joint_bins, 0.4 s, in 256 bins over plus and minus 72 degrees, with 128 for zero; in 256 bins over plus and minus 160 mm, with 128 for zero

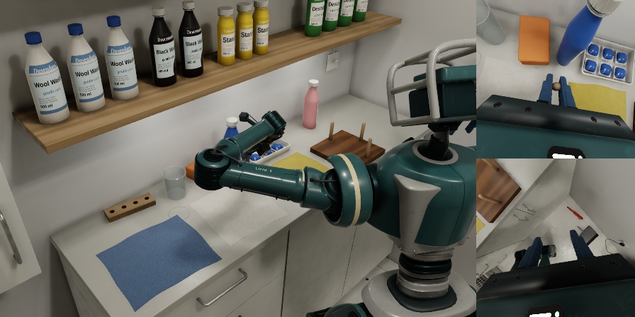R joints 138 87 -105 133 -81 98 -134, 340 -338 215, 35 0 -94, -1 -100 -1, 55. L joints 118 74 -114 126 -117 82 -97, 459 361 134, 51 27 -82, 49 -87 1, 13. Torso joints 376. Base. Camera -704 632 916, 81 -17 -56, -20 -98 0

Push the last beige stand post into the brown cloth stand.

128 128 128 128 128 128 128 128 125 98 130 124 133 126 144 0 128 128 128 128
